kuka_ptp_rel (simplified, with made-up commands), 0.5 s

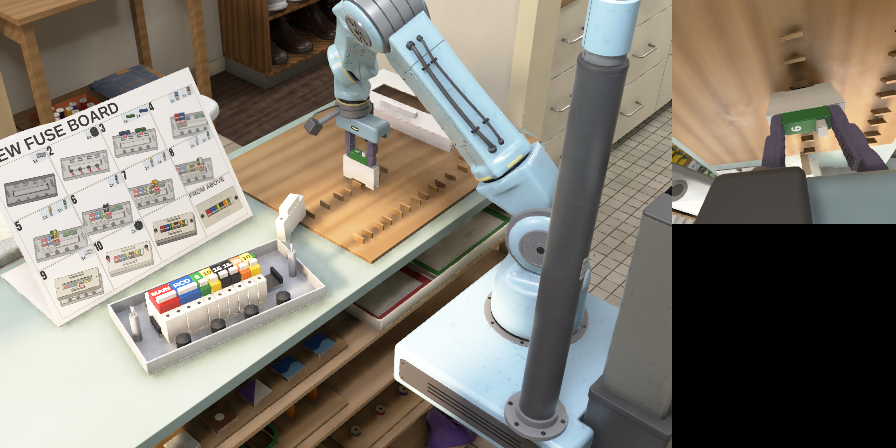R joints -19 41 -42 107 23 54 33, 547 -86 78, 0 0 -100, -100 -1 0, 43. Torso joints 531. Base. Camera -423 960 948, 56 -58 -59, -72 -69 -1

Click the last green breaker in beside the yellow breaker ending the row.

PTP_REL {A1 -10.85, A2 -7.07, A3 -7.30, A4 -0.78, A5 -8.61, A6 9.27, A7 8.09}
GRIP(34.3)
